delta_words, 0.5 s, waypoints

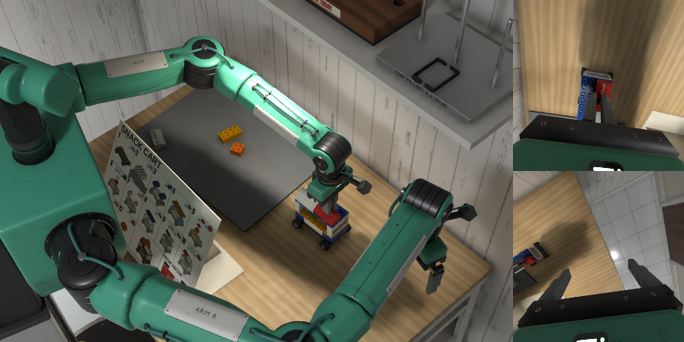R 236 1259 762, 0 100 0, 43 0 -91, 110. L 88 1442 1046, 0 100 1, -72 0 -70, 9. Base. Camera 1580, -5 78 63, 100 6 0

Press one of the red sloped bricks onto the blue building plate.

R right 0 L left 1 down 15 tipaway 0 close 1 B500500500
